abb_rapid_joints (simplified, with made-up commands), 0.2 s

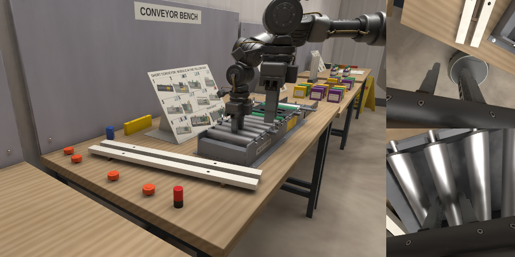R joints 93 -19 -118 53 -68 20 -4, 556 73 890, -1 0 -100, -19 -98 1, 29. L joints 127 51 -122 130 -74 16 -15, 411 340 1047, 0 0 -100, 1 -100 0, 39. Torso joints 755. Base. Camera 329 946 1214, 39 -86 -33, -91 -42 1
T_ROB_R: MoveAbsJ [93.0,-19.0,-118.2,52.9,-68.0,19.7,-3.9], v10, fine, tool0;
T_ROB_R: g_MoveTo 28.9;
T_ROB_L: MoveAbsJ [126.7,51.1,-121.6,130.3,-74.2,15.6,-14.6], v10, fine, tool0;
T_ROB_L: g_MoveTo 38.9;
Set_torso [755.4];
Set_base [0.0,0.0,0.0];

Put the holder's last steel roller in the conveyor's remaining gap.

T_ROB_R: MoveAbsJ [92.7,-19.2,-118.5,52.3,-67.9,19.8,-4.1], v20, fine, tool0;
T_ROB_R: g_MoveTo 38.9;
T_ROB_L: MoveAbsJ [126.7,51.1,-121.6,130.2,-74.2,15.6,-14.7], v10, fine, tool0;
